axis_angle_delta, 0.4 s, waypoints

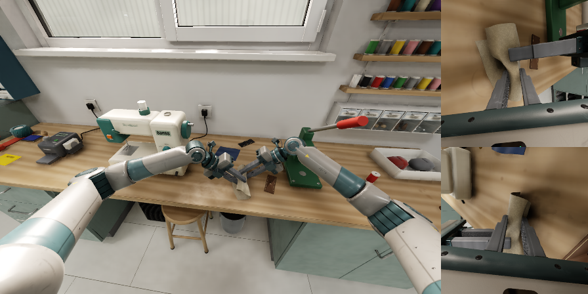R 651 -43 43, 0 71 -71, 0 -71 -71, 28. L 607 -28 47, 14 -70 -70, 0 -71 71, 22. Base. Camera 142 10 587, 79 9 -61, 11 -99 0

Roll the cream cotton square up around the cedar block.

right position: 0.0 0.0 0.0; rotation: -0.09 -0.84 0.54 0.2; gripper: 2.5
left position: 0.0 0.1 0.1; rotation: -0.93 -0.35 0.07 0.1; gripper: 3.6
base: 0.0 0.0 0.0
